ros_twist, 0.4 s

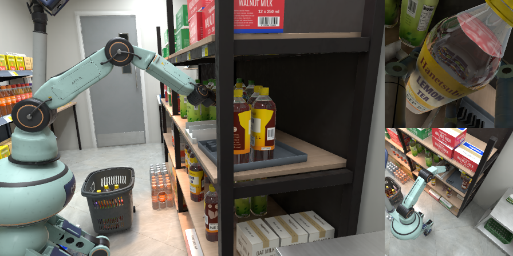R 808 71 1015, 91 27 -31, 29 -96 0, 88, tips 0 -48 154, 40 33 151, -46 32 152. Base. Camera 292 -1009 1204, 24 94 -24, 97 -26 -4

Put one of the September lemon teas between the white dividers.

twist: {linear: {x: 0.003, y: 0.001, z: -0.004}, angular: {x: 0.00, y: 0.00, z: 0.00}}
gripper: {position: 0.090}
thumb: {thumb_x: 0.000, thumb_y: -0.079, thumb_z: 0.010}
index: {index_x: 0.020, index_y: 0.046, index_z: 0.001}
middle: {middle_x: -0.034, middle_y: 0.047, middle_z: 0.003}
cmd_vel: {linear: {x: 0.000, y: 0.000}, angular: {z: 0.000}}
